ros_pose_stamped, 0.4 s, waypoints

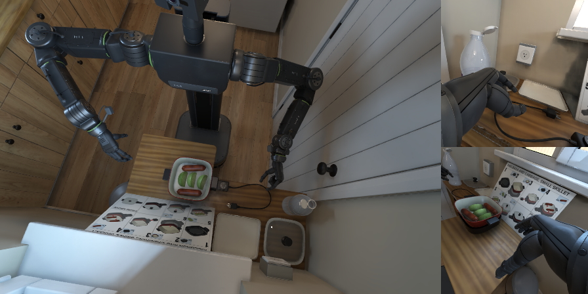R 382 -226 195, -17 38 -91, 91 41 0, 81, tips 13 -10 103, 18 89 104, 3 89 105, -10 90 102, -24 88 86. L 433 363 108, 63 -55 -55, -74 -64 -20, 19, tips 13 -17 105, 13 -61 106, 6 -36 62, -8 -34 55, -18 -33 50. Base. Camera 581 132 1007, -30 1 -95, -15 99 6
right_pose: {position: {x: 0.3823, y: -0.2265, z: 0.1950}, orientation: {x: -0.533, y: -0.819, z: -0.116, w: 0.180}}
right_gripper: {position: 0.0806}
right_thumb: {thumb_x: 0.0126, thumb_y: -0.0105, thumb_z: 0.1033}
right_index: {index_x: 0.0180, index_y: 0.0892, index_z: 0.1040}
right_middle: {middle_x: 0.0034, middle_y: 0.0892, middle_z: 0.1054}
right_ring: {ring_x: -0.0102, ring_y: 0.0904, ring_z: 0.1023}
right_little: {little_x: -0.0237, little_y: 0.0879, little_z: 0.0857}
left_pose: {position: {x: 0.4327, y: 0.3634, z: 0.1083}, orientation: {x: 0.779, y: -0.411, z: 0.460, w: 0.112}}
left_gripper: {position: 0.0191}
left_thumb: {thumb_x: 0.0130, thumb_y: -0.0171, thumb_z: 0.1047}
left_index: {index_x: 0.0126, index_y: -0.0614, index_z: 0.1058}
left_middle: {middle_x: 0.0057, middle_y: -0.0361, middle_z: 0.0622}
left_ring: {ring_x: -0.0082, ring_y: -0.0338, ring_z: 0.0553}
left_little: {little_x: -0.0175, little_y: -0.0329, little_z: 0.0502}
base: {forward: 0.0000, left: 0.0000, turn_left: 0.000}

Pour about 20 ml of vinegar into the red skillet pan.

right_pose: {position: {x: 0.3822, y: -0.2264, z: 0.1948}, orientation: {x: -0.533, y: -0.819, z: -0.116, w: 0.180}}
right_thumb: {thumb_x: 0.0127, thumb_y: -0.0105, thumb_z: 0.1033}
right_middle: {middle_x: 0.0034, middle_y: 0.0893, middle_z: 0.1054}
right_little: {little_x: -0.0231, little_y: 0.0873, little_z: 0.0856}
left_pose: {position: {x: 0.4297, y: 0.4060, z: 0.1036}, orientation: {x: 0.819, y: -0.242, z: 0.508, w: 0.115}}
left_gripper: {position: 0.0194}
left_thumb: {thumb_x: 0.0131, thumb_y: -0.0174, thumb_z: 0.1047}
left_index: {index_x: 0.0126, index_y: -0.0613, index_z: 0.1058}
left_middle: {middle_x: 0.0056, middle_y: -0.0362, middle_z: 0.0623}
left_ring: {ring_x: -0.0082, ring_y: -0.0337, ring_z: 0.0553}
left_little: {little_x: -0.0173, little_y: -0.0329, little_z: 0.0503}
